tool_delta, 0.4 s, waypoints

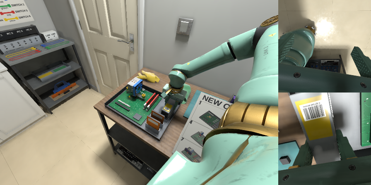R 177 505 436, 0 100 0, -82 0 58, 40. L -495 349 -306, -1 100 0, -66 -1 75, 110. Base. Head -41 43. Camera 567, 0 68 73, 100 0 0

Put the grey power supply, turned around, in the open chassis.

R502500499500500500510 L500500500 B500500500
